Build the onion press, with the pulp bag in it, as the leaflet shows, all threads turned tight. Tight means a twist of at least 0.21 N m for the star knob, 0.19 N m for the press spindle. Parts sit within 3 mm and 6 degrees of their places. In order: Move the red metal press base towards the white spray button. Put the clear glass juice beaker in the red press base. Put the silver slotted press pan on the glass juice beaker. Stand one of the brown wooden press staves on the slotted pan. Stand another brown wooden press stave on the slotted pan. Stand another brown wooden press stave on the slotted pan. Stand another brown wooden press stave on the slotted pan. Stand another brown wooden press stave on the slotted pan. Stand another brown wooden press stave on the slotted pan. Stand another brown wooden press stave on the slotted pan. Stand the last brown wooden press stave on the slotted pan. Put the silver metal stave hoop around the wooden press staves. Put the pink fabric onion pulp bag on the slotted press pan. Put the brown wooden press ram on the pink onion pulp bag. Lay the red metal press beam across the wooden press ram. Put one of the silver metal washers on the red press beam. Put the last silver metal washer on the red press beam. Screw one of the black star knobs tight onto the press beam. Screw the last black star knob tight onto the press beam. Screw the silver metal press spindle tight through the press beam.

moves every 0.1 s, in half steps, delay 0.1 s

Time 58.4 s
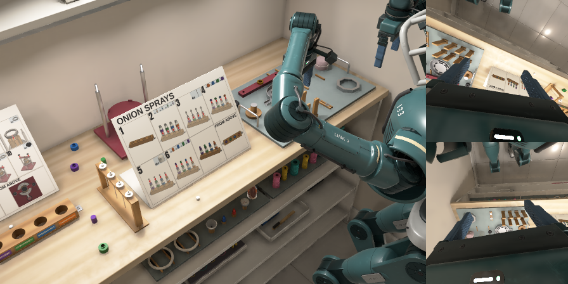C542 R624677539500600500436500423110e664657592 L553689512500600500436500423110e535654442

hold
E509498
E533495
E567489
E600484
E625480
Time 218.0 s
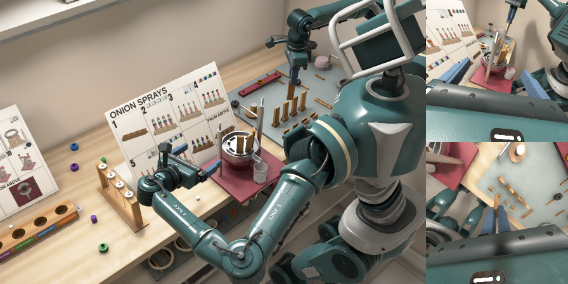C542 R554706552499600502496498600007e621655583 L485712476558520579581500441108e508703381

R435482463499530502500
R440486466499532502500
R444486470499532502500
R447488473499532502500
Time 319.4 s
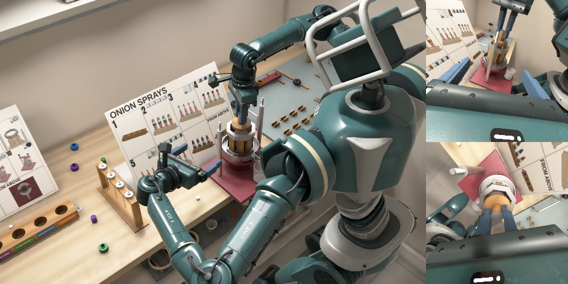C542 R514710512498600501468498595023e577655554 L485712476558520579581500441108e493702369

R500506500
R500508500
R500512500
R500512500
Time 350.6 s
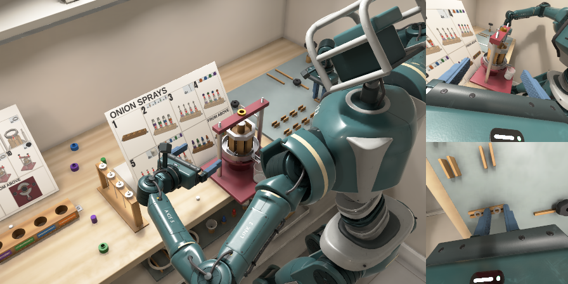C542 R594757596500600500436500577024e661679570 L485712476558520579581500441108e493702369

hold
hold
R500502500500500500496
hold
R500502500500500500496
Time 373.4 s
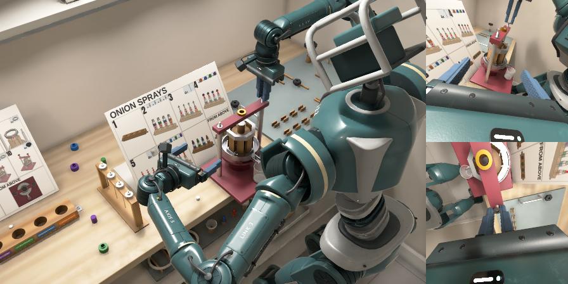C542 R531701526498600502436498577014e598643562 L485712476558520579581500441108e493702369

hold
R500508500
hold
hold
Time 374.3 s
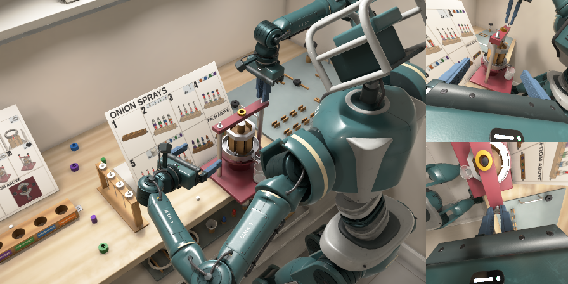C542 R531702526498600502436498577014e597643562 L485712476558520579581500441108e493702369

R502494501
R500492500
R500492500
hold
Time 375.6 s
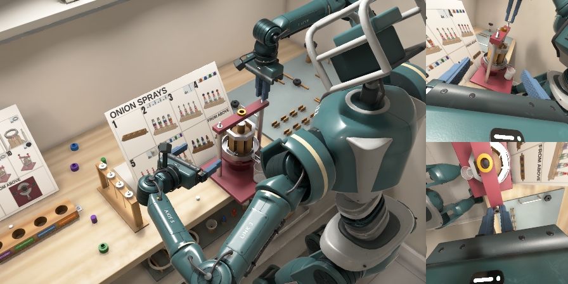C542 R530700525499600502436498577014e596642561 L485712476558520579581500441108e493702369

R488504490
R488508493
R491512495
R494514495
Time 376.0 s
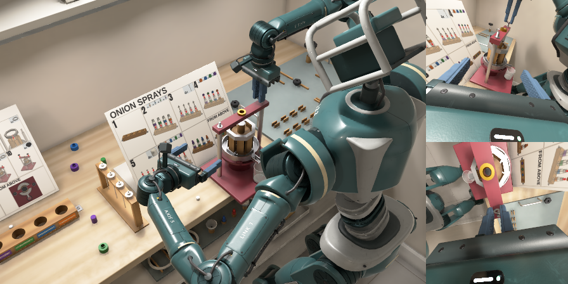C542 R527701523499600502436498577014e593643560 L485712476558520579581500441108e493702369

R495516496
R498514499
R499510502
hold
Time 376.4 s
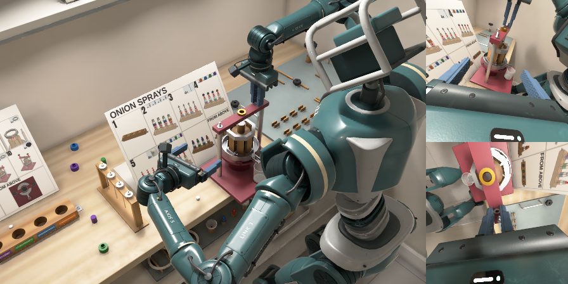C542 R526704522499600502436498577014e592644560 L485712476558520579581500441108e493702369

hold
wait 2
R501502498
R501504498
hold
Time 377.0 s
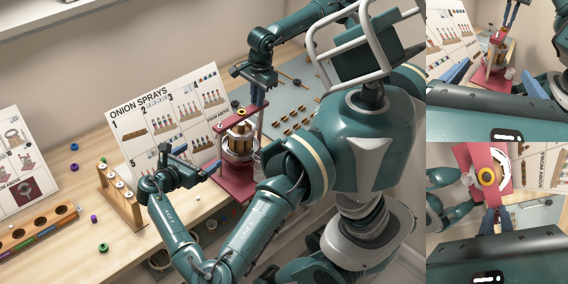C542 R526704522498600502436498577014e592644560 L485712476558520579581500441108e493702369

R500506500500500500500
R500508500
hold
hold
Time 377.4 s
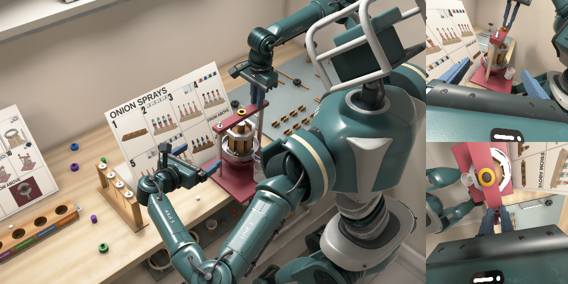C542 R526705522498600502436497577015e592644560 L485712476558520579581500441108e493702369

hold
R502506501500500500515
R502506501500500500507
R500504500
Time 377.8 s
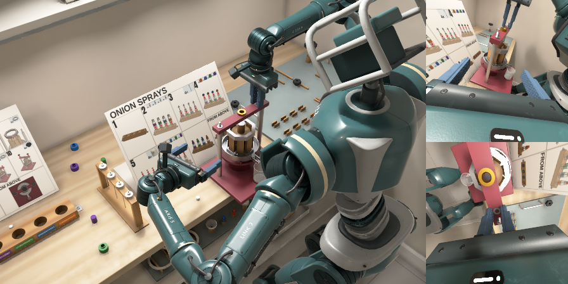C542 R526705522498600502436497577021e592644560 L485712476558520579581500441108e493702369

hold
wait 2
R500504500500500500496
hold
R500504500500500500496
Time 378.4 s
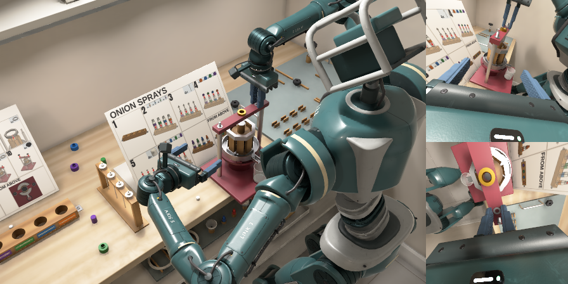C542 R526705522498600502436497577017e592644560 L485712476558520579581500441108e493702369

hold
R500504500500500500496
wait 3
R500500500
R500498500
R500492500
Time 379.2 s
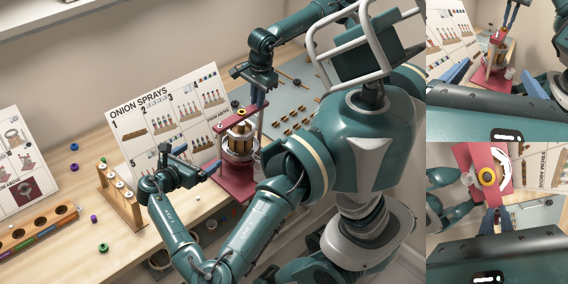C542 R526705522498600502436497577014e592644560 L485712476558520579581500441108e493702369

R500488500
R500486500
R500486500
R500484500
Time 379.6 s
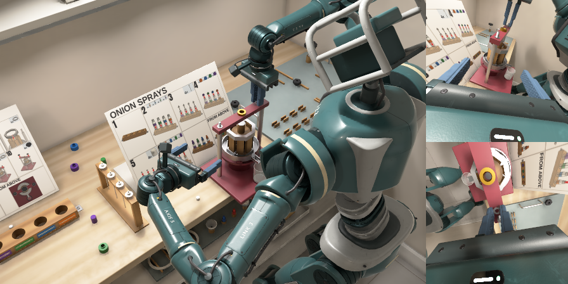C542 R526702522498600502436497577014e592643559 L485712476558520579581500441108e493702369

R500484500
R503488503
R508492506
R509494508
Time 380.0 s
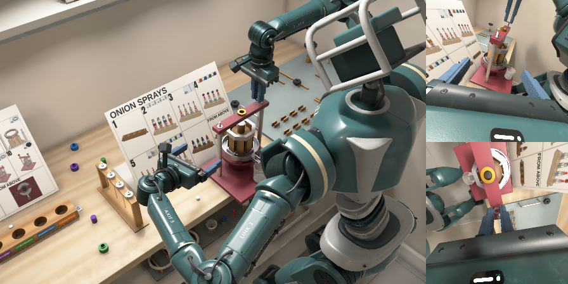C542 R527700523498600502436497577014e594642559 L485712476558520579581500441108e493702369

R511496509
R512498507
R511498509
R511500509
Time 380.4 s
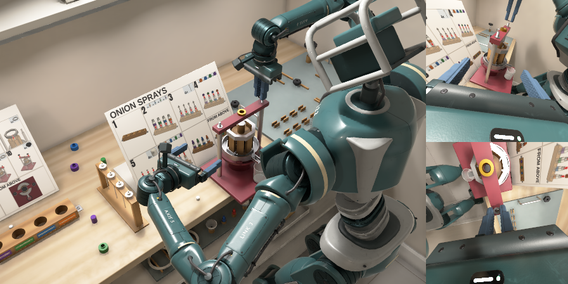C542 R529699524498600502436497577014e595642560 L485712476558520579581500441108e493702369

R509504508
R505506504
R502506501
R500504500
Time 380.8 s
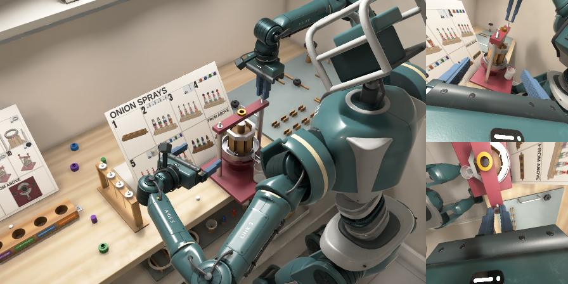C542 R531700526498600502436497577014e597643562 L485712476558520579581500441108e493702369

hold
hold
R500502500
hold
R500504500
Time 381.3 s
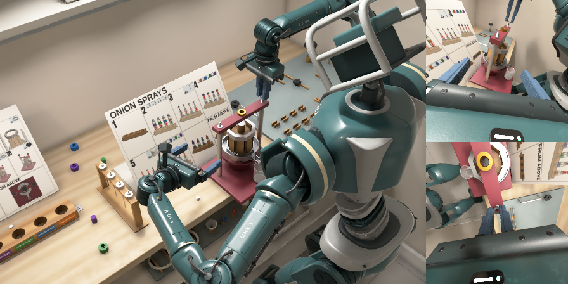C542 R531700526498600502436497577014e597643562 L485712476558520579581500441108e493702369

R500504500
R500504500
R500504500
R500504500
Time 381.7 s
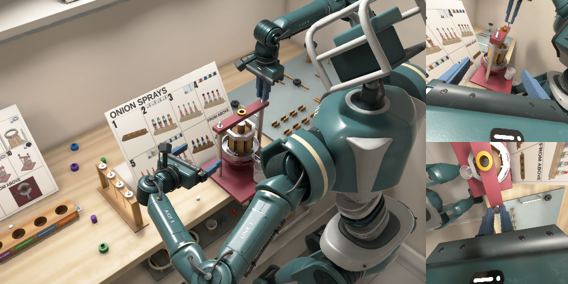C542 R531701526498600502436497577014e597643562 L485712476558520579581500441108e493702369

R499504502
R500504500
hold
R500502500
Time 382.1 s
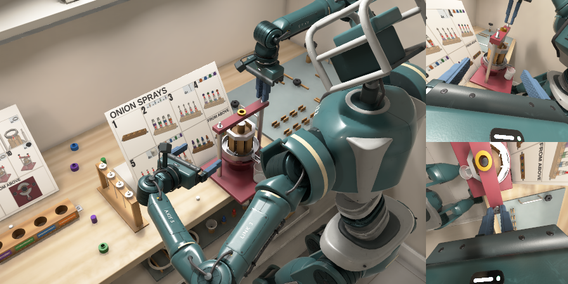C542 R531702526498600502436497577014e597644562 L485712476558520579581500441108e493702369

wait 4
R500502500
R500506500
R500508500
R500508500
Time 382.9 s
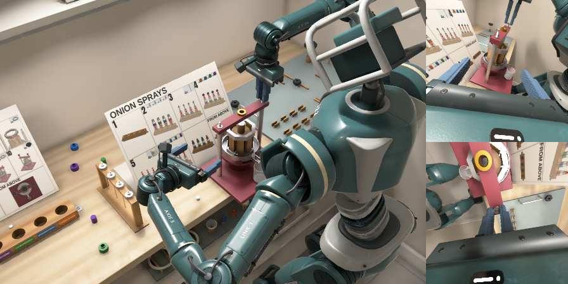C542 R531703526498600502436497577014e597644562 L485712476558520579581500441108e493702369

R500508500
R500506500
R500504500
hold
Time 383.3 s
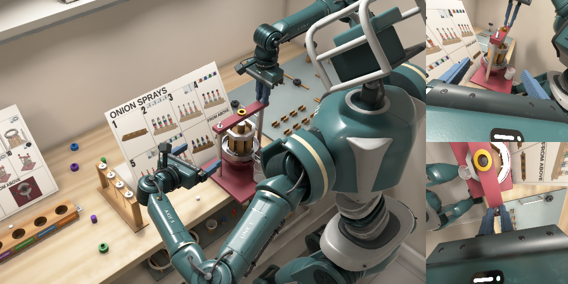C542 R531704526498600502436497577014e597645563 L485712476558520579581500441108e493702369

hold
hold
R500500500500500500514
R500500500500500500510
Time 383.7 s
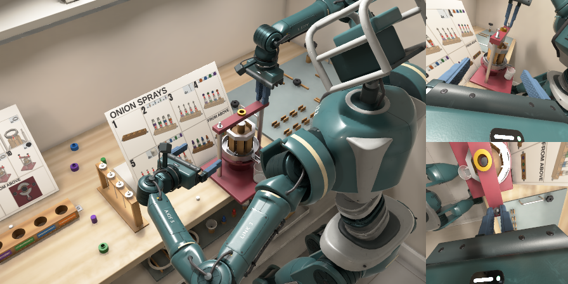C542 R531704526498600502436497577020e597645563 L485712476558520579581500441108e493702369

hold
hold
hold
hold
R503484505
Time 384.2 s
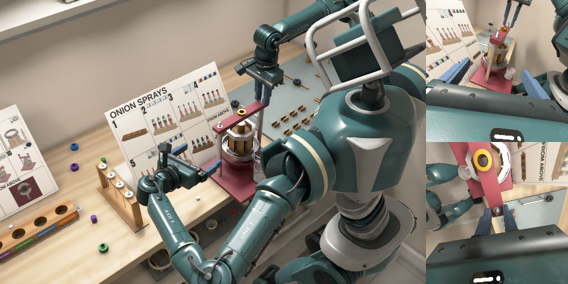C542 R531704526498600502436497577024e597645563 L485712476558520579581500441108e493702369

R508468512500498500503e517484498
R517464527498492499500
R524474540497486497507
R531488556497482497500
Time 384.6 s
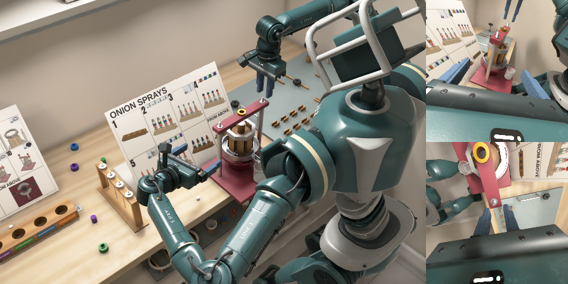C542 R534698531499600501432499574031e602643564 L485712476558520579581500441108e493702369

R535498567497478497500
R539510576497476497500
R538520580500476497503
R537530579501478498500
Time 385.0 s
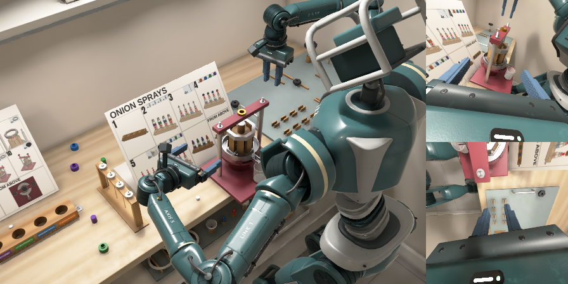C542 R541700546500600499421501561034e613649570 L485712476558520579581500441108e493702369

R535534580502478501500e552528519
R535534580500478500500
R535532580500480500504
R535536580501480498500
